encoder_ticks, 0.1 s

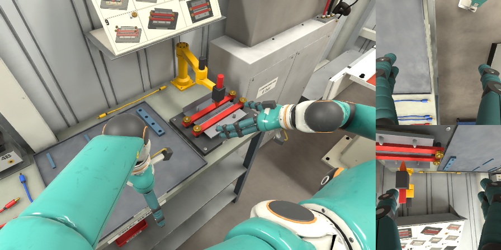R joints 83 16 -52 129 19 -104 -31, 423 130 208, 69 46 -56, -56 83 0, 126, tips 0 -75 146, 12 74 146, -12 74 146. L joints 74 135 -61 135 -66 68 -141, 283 430 162, 1 0 -100, -96 -29 -1, 126, tips 0 75 145, 12 -74 147, -12 -74 146. Torso joints 412. Base. Camera 25 402 683, 64 -20 -74, -29 -96 0
2996,2230,1460,3513,2260,866,1697,126,0,-75,146,12,74,146,-12,74,146,2888,3583,1355,3580,1292,2818,441,126,0,75,145,12,-74,147,-12,-74,146,412,0,0,2048

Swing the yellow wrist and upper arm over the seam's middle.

2995,2232,1461,3512,2262,869,1696,126,0,-75,146,12,74,146,-12,73,146,2887,3579,1358,3578,1291,2821,443,126,0,75,146,12,-74,147,-12,-74,146,412,-5,1,2048
